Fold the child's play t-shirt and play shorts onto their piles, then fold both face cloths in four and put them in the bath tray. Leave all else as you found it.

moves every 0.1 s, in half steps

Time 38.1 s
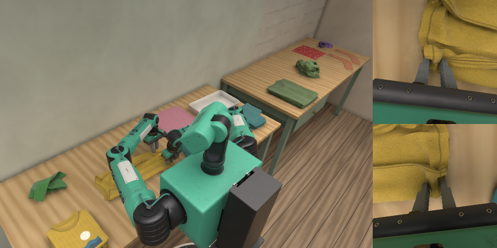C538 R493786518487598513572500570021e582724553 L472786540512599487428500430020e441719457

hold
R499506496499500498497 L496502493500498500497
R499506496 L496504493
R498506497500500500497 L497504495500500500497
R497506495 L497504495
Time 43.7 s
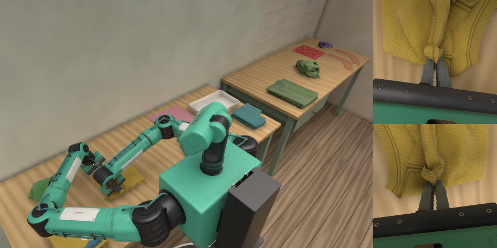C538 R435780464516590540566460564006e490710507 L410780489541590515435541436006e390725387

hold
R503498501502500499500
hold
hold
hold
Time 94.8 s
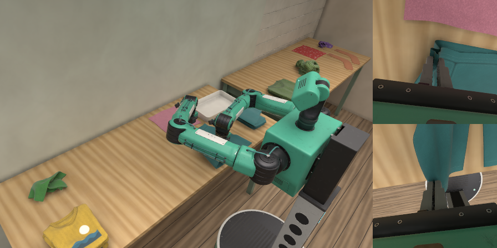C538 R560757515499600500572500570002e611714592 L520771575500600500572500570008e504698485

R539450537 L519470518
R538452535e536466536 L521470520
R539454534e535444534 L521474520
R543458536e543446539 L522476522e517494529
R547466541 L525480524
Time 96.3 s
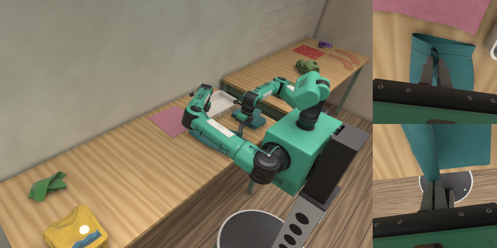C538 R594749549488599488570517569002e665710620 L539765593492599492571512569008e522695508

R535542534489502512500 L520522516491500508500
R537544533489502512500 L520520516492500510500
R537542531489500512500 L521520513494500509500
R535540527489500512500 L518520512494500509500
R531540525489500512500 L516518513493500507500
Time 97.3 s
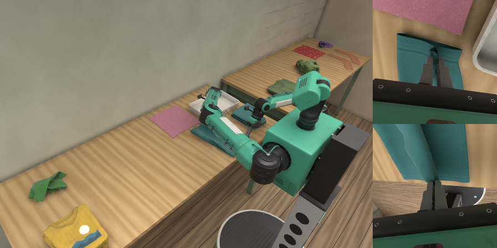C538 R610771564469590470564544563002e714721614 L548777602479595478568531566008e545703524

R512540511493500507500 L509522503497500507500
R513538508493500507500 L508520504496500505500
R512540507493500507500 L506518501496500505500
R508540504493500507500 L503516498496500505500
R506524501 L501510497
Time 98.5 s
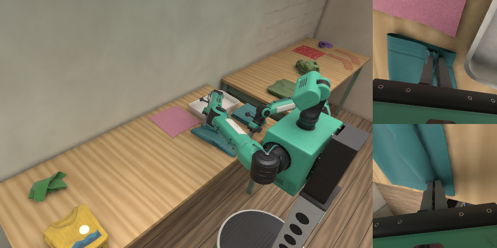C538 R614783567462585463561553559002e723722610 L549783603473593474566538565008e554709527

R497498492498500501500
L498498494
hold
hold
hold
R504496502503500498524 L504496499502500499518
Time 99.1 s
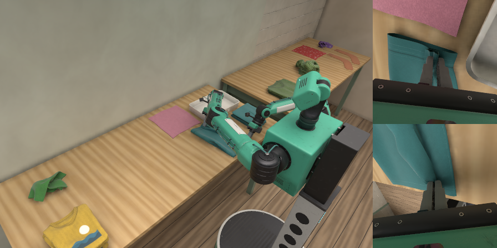C538 R613783566462585463561553559002e723722610 L549783603473593474566538565008e553709527

R510494508505500497500 L509496503
R511492509504500495500 L513494506503500498500
R511492509504500495500 L513494506
R509492511504500495500 L510494508503500498500
R509492511505500497500 L510496508
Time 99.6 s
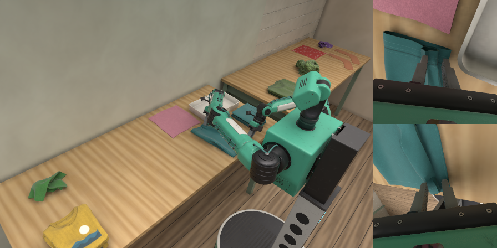C538 R616782569465587466563549561026e724720610 L552782605475594475567535566026e555709528

R506494506503500498500 L507496503
L503496498
hold
hold
R497482495511500488500 L500480493507500493500
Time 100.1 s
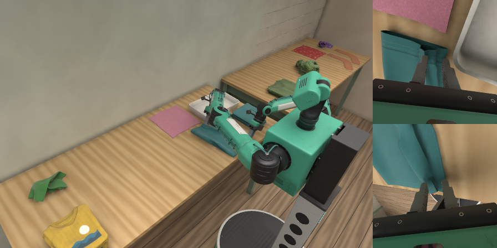C538 R617781570467589468564546562026e724720610 L553782606476594476567534566026e556709528

R491468494522500478500 L499466488514500486500e433464475
R479468490527500475500e412506534 L498466479518500481500
R471484488524500475500 L503480472517500482500
R453494483524500475500 L501492458517500482500
R435502478523500477500 L497500445517500482500
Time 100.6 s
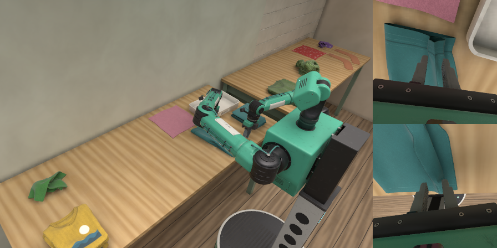C538 R608776568488599488571517569026e701723617 L553777599490599491571513569026e535701518

R425504478523500477500 L491502439517500482500
R429506480522500478500 L494502444515500483500
R446518483513500487500 L501514454509500489500
R463528488505500497500 L507526467
R486530497 L511530483e498514497
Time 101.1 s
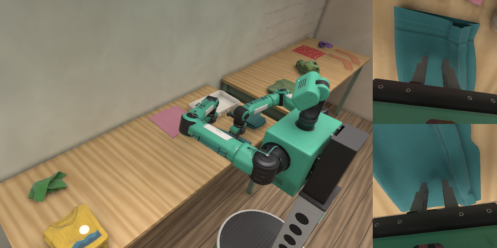C538 R594781564500600500572500570026e670728617 L553781588500600500572500570026e519703504

R501524502 L509526499
R507518507 L509518506
R511510509 L513510508
R516504516 L516502513
R522500522 L522498519
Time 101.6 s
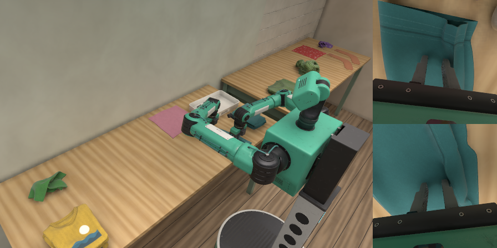C538 R596785567500600500572500570026e674730617 L556785590500600500571500570026e521705507

R528500524 L527498523
R531498525 L531498525
R531498525 L531498525
R528496524 L531498525
R527498523 L529498522e532504527
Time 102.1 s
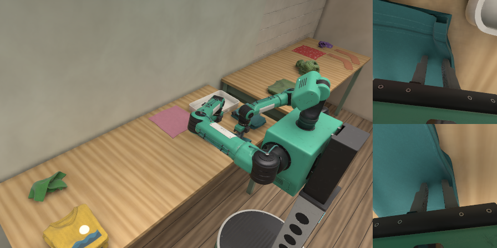C538 R604785574499600500572501570026e685727618 L564785597500600499571500570026e529707513

R528498524e537486502 L525496519e532500522
R528498524e537480502 L525496519e530502521
R527498523 L525496519
R528502520 L527500518
R525498524 L525496519
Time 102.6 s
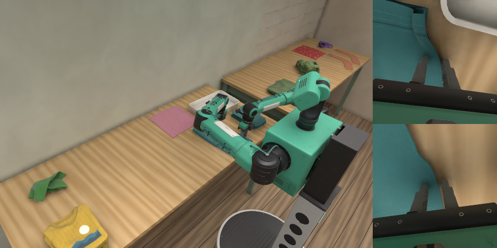C538 R611785581500600500572500570026e695724618 L571785603500600499571500570026e537707519

R523490521 L523490513
R520478516 L524480508
R521454510 L526456499
R521438506 L528440491
R514454500 L519454489
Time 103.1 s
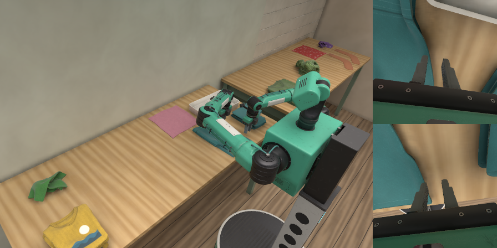C538 R617777585499600500572501570026e703719618 L577777605500600500571500570026e540704521

R506482498 L508482494
hold
hold
hold
hold
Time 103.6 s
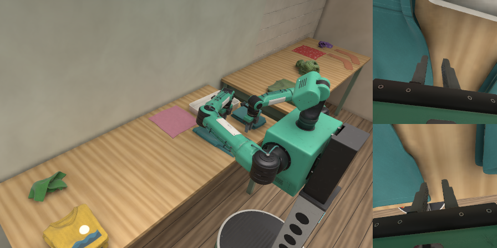C538 R617775585500600500572500570026e704718618 L578775604500600500571500570026e540703521

R498490497501486502540 L489490483502516499540e483490489
R498484497499470503540 L474482472503530498540
R498480497499464503540 L465478466505534497538
R497480495499464503500 L470482465503534498500
R498482497498464504500 L471484467504536499500
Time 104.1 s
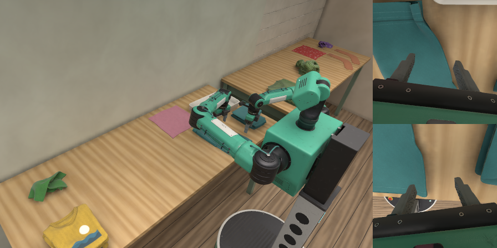C538 R617771584497600499551502586072e705716618 L571771598502600502587497549072e530700515

R496486498498466504500 L475484469504536499500
R494488499498466504500 L475486469503536498500
R493490497499464503500 L476488468503536498500e468494473
R493492497501464504500 L477490469503534498500e471494474
R492494496499464506500 L481490472503534498500e476498475
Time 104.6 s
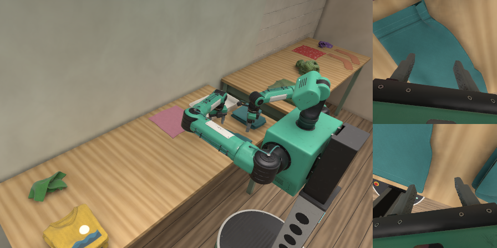C538 R615769584494600496520505598072e705715618 L565768590505600505598495518072e521698506

R493494497498466504500e497494502 L484494472503536498500e476502478
R492496498499466503500 L487496473504536499500
R486496497501466504500 L490498471504534499500
R482500495501466504500 L495500467504534499500
R474500498502468506500 L499502462506536501500
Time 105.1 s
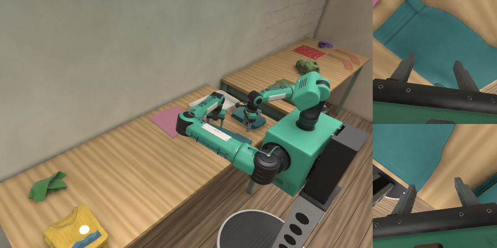C538 R612768584493600493492506599072e704714618 L562768584507600507599494489072e514698499

R467502498502468506500 L502502456506536501500
R460504498502468506500 L507506450506536501500
R457506497501468504500 L510508450504534499500
R456508498502468506500 L514510452504534499500e483502475
R454508499500468507500 L518510455506536501500
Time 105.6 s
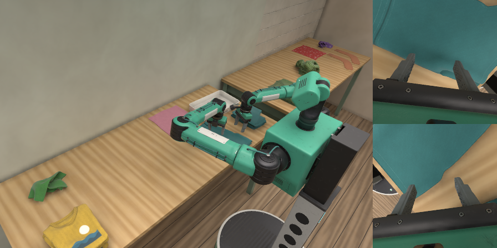C538 R601770585489599491460504592072e695716620 L564770571509599510589496455072e508699491

R458510499500468507500 L518510459506536501500
R463512498502468506500 L516512463504534499500
R468514499502468506500 L513512470504534499500
R476514499502470506500 L511512476506534501500
R487518502501476504500 L506514484504524499500
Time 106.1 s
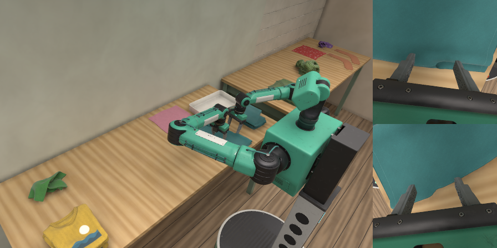C538 R592774585487598488436501576072e688719620 L568774564512599511571500429072e505702486

R496520501501484502500 L505520489502512499500
R500526500501490502500 L503530493502502499500
R502528499501494502500 L502534496501498502500
R502518499 L501522497500496500500
R502506499 L502506499
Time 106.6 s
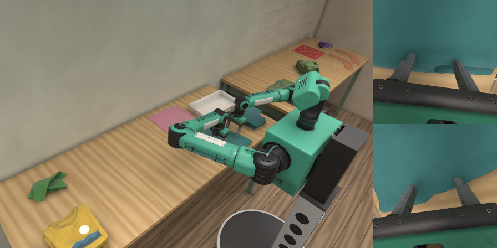C538 R592780586487598488430500572072e688722619 L569781563513599512570499428072e505706485

R502500499500500500500
R501498497
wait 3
L500498500
hold
hold
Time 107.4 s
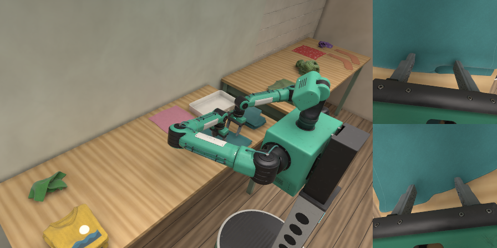C538 R592780586487598488430500572072e688722619 L569781563513599512570499428072e505706486

hold
R499506498 L501508497
R499514498 L502516499e503504505
R501520497 L502520499
R501520497 L502516499
R501518497 L503518498
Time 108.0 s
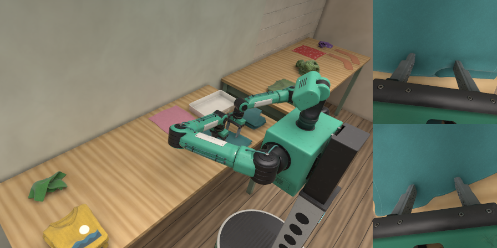C538 R592784586487598488430500572072e688723619 L569784563513599512570499428072e506707486

R501516497e496502501 L502516499
L501510497
hold
R499506498
hold
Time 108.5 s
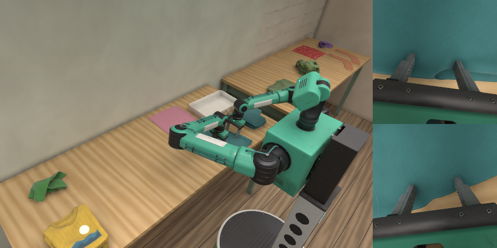C538 R592786586487598488430500572072e688723619 L569786563512598512570500429072e506708487

R501504497500500500497 L501506497500500500497
hold
R499506498501500502497 L501506497499500498497
hold
R501504497500500500497 L499506496499500498497
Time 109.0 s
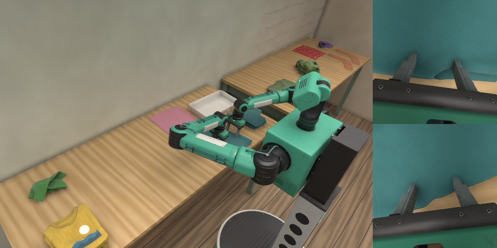C538 R592786586487598487430500572067e688723619 L569786563512598512570500429067e506709487

hold
R499506498503500501497 L501506497500500500497
hold
R502504499500500500497 L499506496497500499497
hold
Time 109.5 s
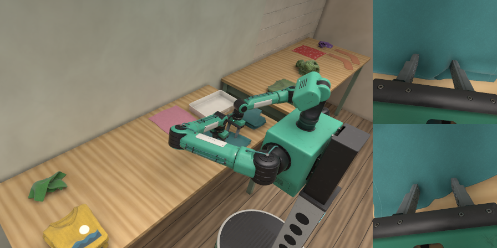C538 R592786585488598487430501572059e687723619 L569786563512598512570500429059e506709487

R500506500501500502497 L501506497499500498497
hold
R501504497500500500497 L501506494500500500497
R499506498500500500500
R500506500501500502497 L501506497497500499497
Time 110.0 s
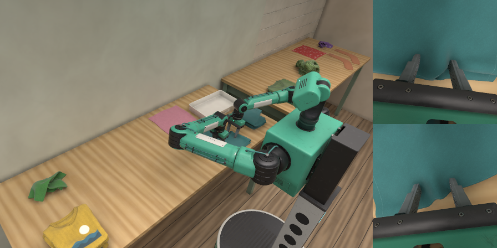C538 R592786585488598487430501572054e687723619 L569786563512598513570501429054e506709487

hold
R502506499502500499497 L501506497499500498497
hold
R499506498500500500497 L499506496500500500497
R500504500501500502500
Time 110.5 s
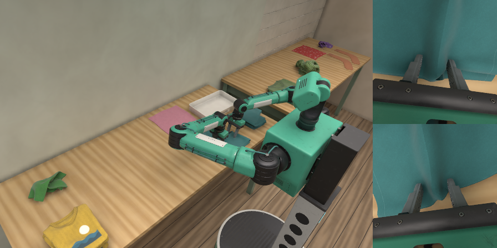C538 R592786585488598487430501572046e687723619 L569786563512598513570501429046e506709487

R502504499501500502497 L501506497499500498497
hold
R501506497500500500497 L499506496499500498497
hold
R500506500500500500497 L502506496498500501497
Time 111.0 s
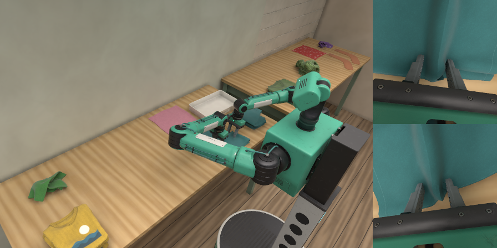C538 R592786585487598487430500572040e688723619 L569786564512598513570500429041e506709486

hold
R502506499503500501497 L501506497499500498497
hold
R501506497500500500497 L499506496499500498497
hold
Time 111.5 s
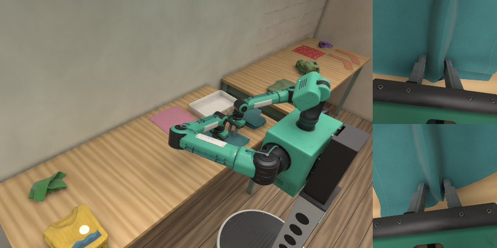C538 R592786585487598488430500572033e688723619 L569786563512598512570500429033e506709487

R500506500500500500497 L499506496500500500497
hold
R501506497500500500497 L501506497500500500497
L501506497497500499500
R502506499500500500497 L499506496497500499497
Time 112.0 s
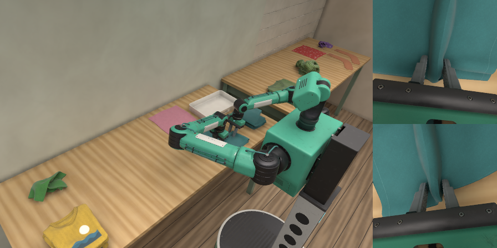C538 R592786585487598487430500572028e688723619 L569786563512598512570500428028e506709487

hold
R502506499502500499497 L501506497500500500497
hold
R501506497500500500497 L501506497499500498497
hold
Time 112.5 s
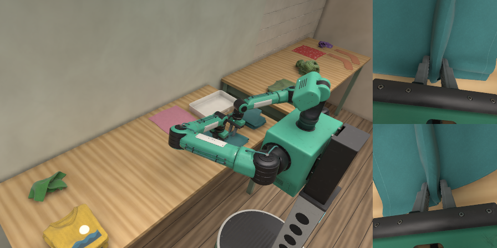C538 R592786585487598488430500572021e688723619 L569786564512598512570500428021e506709487

R502506499500500500497 L499506496500500500497
hold
R502506499500500500497 L499506496499500498497
hold
R501506497502500499497 L501506497498500501497
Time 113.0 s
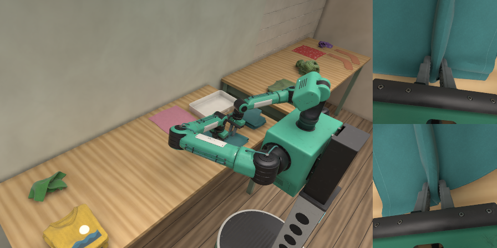C538 R592786586487598487430500572017e688723619 L569786563513598512570500428017e506709486

L501506497498500501500
hold
hold
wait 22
R503506498500500500492 L501506497500500500492
R503504498500500500492 L501504497500500500492
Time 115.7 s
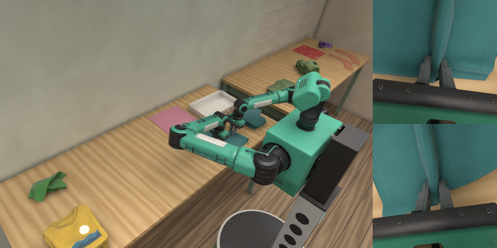C538 R592786586487598488430499572013e688723619 L569786563512599512570500428014e506709487

R502502499499500498494 L501502497499500498493
R502496499499500498495 L499496498
R502480499500500500495 L499478498
R502458499500500500495 L499458498
R502436499 L501436497e496464498
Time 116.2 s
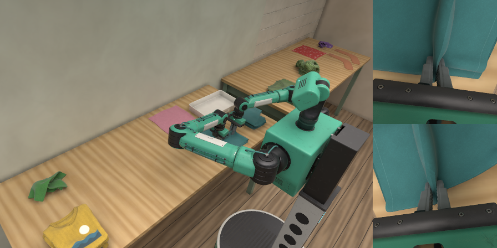C538 R592782586487598488430500572009e688722619 L569782564513599512570499428008e505707486

R502424496 L499424496e495454496
R502422496 L499418498e495454496
R499422496e493482504 L498418501e499458498
R497416499500502500500e490462507 L501412504500502500500e500456500
R499410503 L503408505e503454501
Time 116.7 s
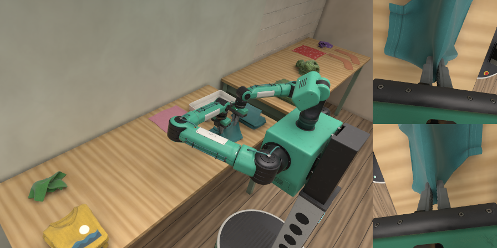C538 R592762586487598488431500572009e687714621 L569761564513599512569500428008e505695485

R502404503500504500500 L504404502500504500500e506452501
R506412501 L503408498500504500500
R506430501500506500500 L501428502500506500500
R505446504502510499500 L501446509502510499500
R508462504502518499500 L502464513503518501500
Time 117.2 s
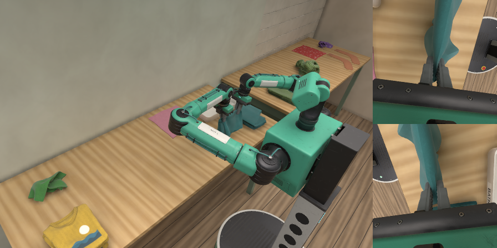C538 R593741587486598489435499576009e687704622 L570740566513598511565500424008e506685486

R511468502503526501500 L504472517504526502500
R516474499504532502500 L506476523504532502500
R521478498504532502500 L505478526503532501500
R525480498503532501500 L506482530503532501500e517496525
R529480497503532501500 L505484533506532501500
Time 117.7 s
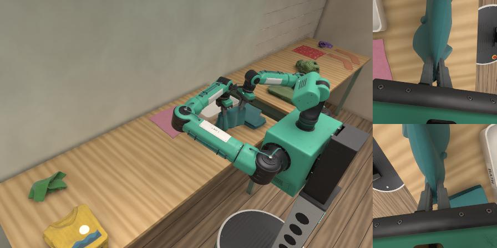C538 R598735588483598496457497590009e692701622 L571735573515598510543503410008e509683491

R529482497503532501500 L509484535506532501500
R528484496503532501500 L509486535504530502500
R525486498504532499500 L508488538504532502500
R523488499506530501500 L509488539506532501500
R521492498504530502500 L512490536506532501500
